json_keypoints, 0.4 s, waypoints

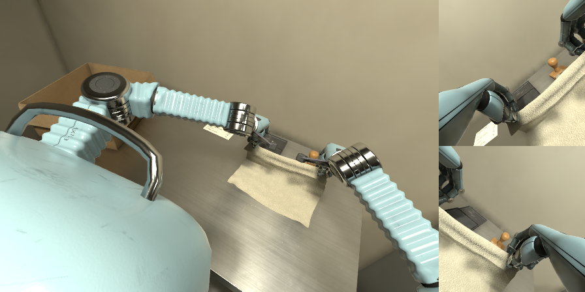R 672 -179 998, -1 -1 -100, 100 1 -1, 0, tips 16 83 125, 25 97 127, 7 97 127, -11 93 123, -28 95 106. L 670 37 996, -1 1 -100, -100 0 1, 0, tips 16 -82 125, 24 -97 127, 6 -98 126, -11 -96 122, -27 -99 107. Camera 135 -91 1462, 66 33 -68, 51 -85 9
{"right": {"points": [673.1, -178.7, 1117.7, 662.2, -179.5, 997.8, 682.2, -179.3, 997.6], "thumb": [16.1, 83.1, 125.0], "index": [24.5, 96.9, 126.6], "middle": [6.7, 97.3, 127.2], "ring": [-11.2, 92.5, 122.6], "little": [-27.8, 95.0, 106.4]}, "left": {"points": [671.6, 36.5, 1116.3, 660.1, 37.3, 996.4, 680.1, 37.4, 996.2], "thumb": [16.3, -81.7, 124.5], "index": [24.3, -96.7, 126.5], "middle": [6.1, -98.5, 126.4], "ring": [-11.3, -95.9, 122.3], "little": [-27.4, -98.6, 106.5]}}

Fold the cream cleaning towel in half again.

{"right": {"points": [688.7, -177.6, 1091.2, 678.8, -178.4, 971.2, 698.8, -178.1, 971.2], "thumb": [17.1, 87.3, 123.5], "index": [24.1, 93.4, 125.8], "middle": [5.8, 95.2, 126.4], "ring": [-11.3, 93.1, 122.7], "little": [-27.8, 95.5, 106.4]}, "left": {"points": [686.8, 37.3, 1090.1, 676.3, 37.8, 970.1, 697.1, 37.9, 970.1], "thumb": [16.5, -82.8, 124.1], "index": [24.2, -95.7, 126.3], "middle": [6.1, -98.7, 126.3], "little": [-27.4, -98.5, 106.5]}}
